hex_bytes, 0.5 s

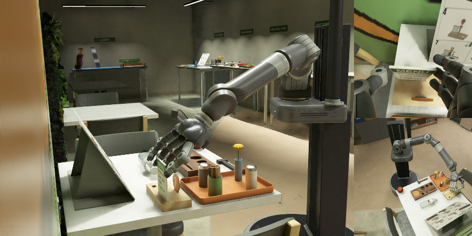R -53 357 1123, -69 68 -25, -34 0 94, 87, tips 0 -57 176, 30 49 178, 0 53 178, -30 51 178. Base. Camera 1214, -1 18 98, 100 3 0

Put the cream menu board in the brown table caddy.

91A8036F68008008008948007F97FF8007D78008007CC7FD8007D17FF800800800
